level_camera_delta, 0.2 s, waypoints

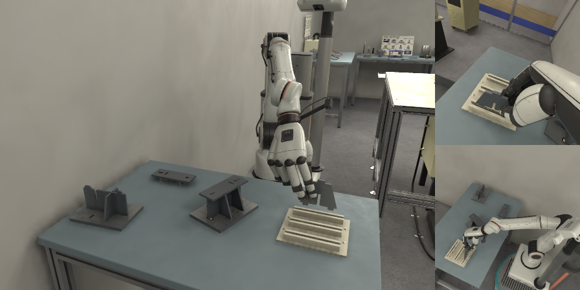R 245 463 816, 31 94 -13, -40 0 -92, 0, tips 21 56 176, 34 76 178, 9 78 177, -14 59 82, -31 59 74. Base. Camera 547, -1 37 93, 100 2 0

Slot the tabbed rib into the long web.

R483449501500503500500t504534486i496483492m499485493r499501498l500501498 B500500500
